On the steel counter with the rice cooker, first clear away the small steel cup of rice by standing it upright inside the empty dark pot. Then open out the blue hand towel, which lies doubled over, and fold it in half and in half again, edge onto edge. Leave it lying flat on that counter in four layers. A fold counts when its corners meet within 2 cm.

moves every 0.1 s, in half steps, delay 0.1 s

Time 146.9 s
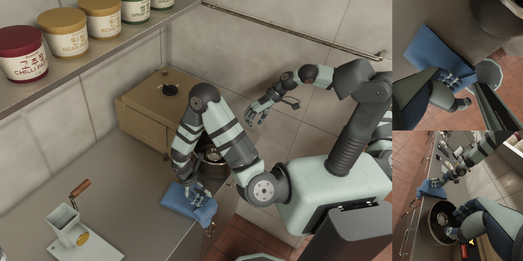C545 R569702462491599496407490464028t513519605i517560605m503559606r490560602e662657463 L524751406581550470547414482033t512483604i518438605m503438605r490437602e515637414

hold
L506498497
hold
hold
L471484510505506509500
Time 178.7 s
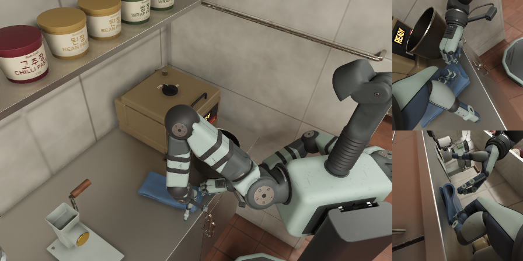C545 R521768422446583518416451476000t518537568i515537603m505537563r492534556e627716451 L507756397495598480472479406080t513511603i518411604m504410605r489410603e500637389

Ri500496498 L501510494
Ri500496498 L501504488
L500504484
Ri500497499 L500504484
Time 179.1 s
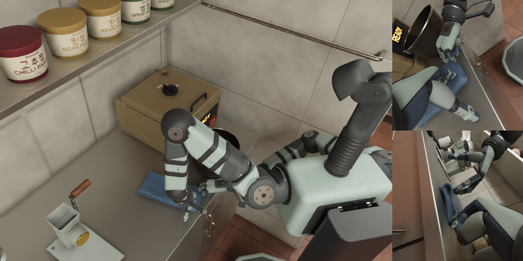C545 R521768422446582518416451476000t518537568i516534602m505537563r492534556e627716451 L507758396495598480472479406080t513511603i518411604m504410605r489410603e497639389

L500506484
Ri500497498 L500506484
L500506486
L501508488
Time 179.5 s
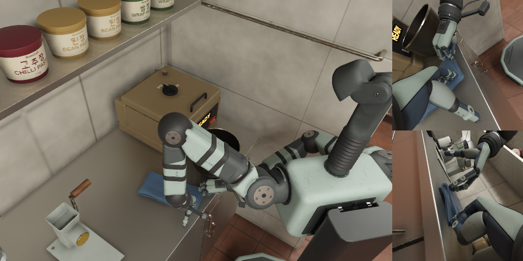C545 R521768422446582518416451476000t518537568i516533601m505537563r492534556e627716451 L506760393495598480472479406080t513511603i518411604m504410605r489410603e495641387

Ri500498499 L501506492
hold
L502498498
Ri500498499
hold
L504488501
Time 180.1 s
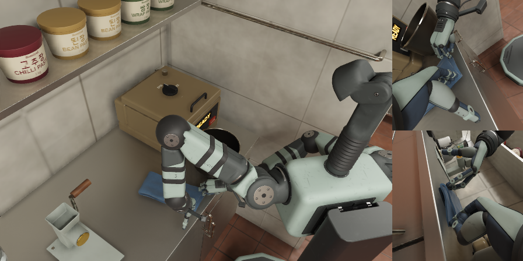C545 R521768422446582518416451476000t518537568i516533601m505537563r492534556e627716451 L506761392495598480472479406080t513511603i518411604m504410605r489410603e494643386

Ri501497499 L508476503
L515476510
L521486520
Ri500498499 L521500524
